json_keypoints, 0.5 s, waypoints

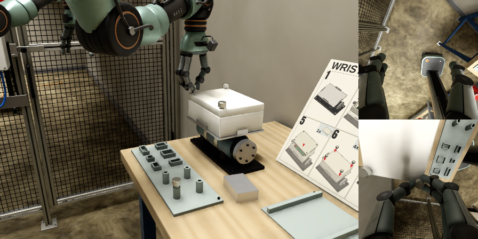R 533 -222 181, -3 2 -100, -96 28 3, 9, tips 0 -13 145, 12 12 146, -12 14 147. L 547 298 242, 0 0 -100, 0 -100 0, 126, tips 0 75 145, 12 -74 147, -12 -74 147. Base. Camera -179 -666 384, 77 54 -34, 57 -82 -1
{"right": {"points": [535.9, -223.8, 301.3, 546.6, -226.0, 180.9, 518.8, -217.7, 181.8], "thumb": [0.0, -13.5, 144.9], "index": [11.5, 12.0, 145.8], "middle": [-11.5, 13.5, 146.8]}, "left": {"points": [546.7, 297.7, 362.1, 546.8, 224.5, 242.1, 546.8, 370.6, 242.0], "thumb": [0.0, 75.1, 145.4], "index": [11.5, -74.1, 146.5], "middle": [-11.5, -74.1, 146.5]}, "base": [0.0, 0.0, 0.000]}

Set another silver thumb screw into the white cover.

{"right": {"points": [534.1, -221.6, 298.9, 541.7, -223.6, 178.8, 522.5, -217.9, 179.2], "thumb": [0.0, -4.9, 142.2], "index": [11.5, 5.8, 143.6], "middle": [-11.5, 4.0, 143.7]}, "left": {"points": [546.3, 297.3, 362.3, 546.5, 224.3, 242.3, 546.6, 370.4, 242.3]}, "base": [-0.2, -0.2, 0.000]}
